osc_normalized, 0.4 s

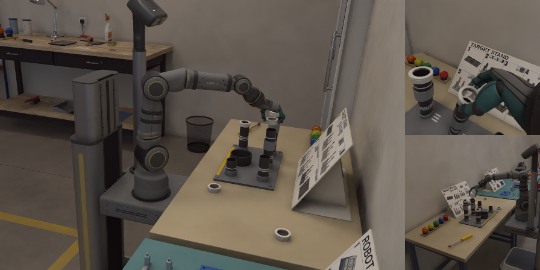R 462 255 214, 7 49 -87, 100 0 9, 42, tips 13 10 105, 18 64 105, 4 65 105. Base. Camera 596 -1254 701, -25 90 -36, 96 28 5

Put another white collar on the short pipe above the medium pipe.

[0.001, 0.021, -0.149, -0.015, 0.020, 0.001, 0.34, 0.000, 0.000, 0.000, 0.000, 0.000, 0.000, -0.003, 0.006, 0.000, 0.000, 0.000, 0.000]
